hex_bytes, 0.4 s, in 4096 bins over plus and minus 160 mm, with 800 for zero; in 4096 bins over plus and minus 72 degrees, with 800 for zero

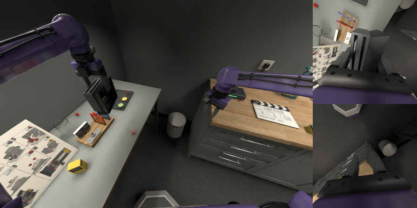R 282 426 359, 1 100 -1, -68 1 74, 37. L -264 284 390, 0 100 0, 100 0 -5, 77. Base. Camera 1536, 0 71 70, 100 0 0

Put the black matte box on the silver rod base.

80180C7FD80080080099E7F27F87FB80080080049E8008008C2
